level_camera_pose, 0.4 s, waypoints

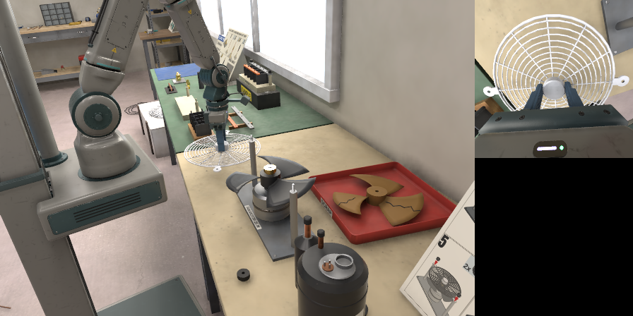R -90 481 1086, 0 100 0, -7 0 -100, 43. Camera 560, -4 44 90, 100 8 0
R478620521500600500493500400043

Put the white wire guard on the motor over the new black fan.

R478590520499600500501500400030
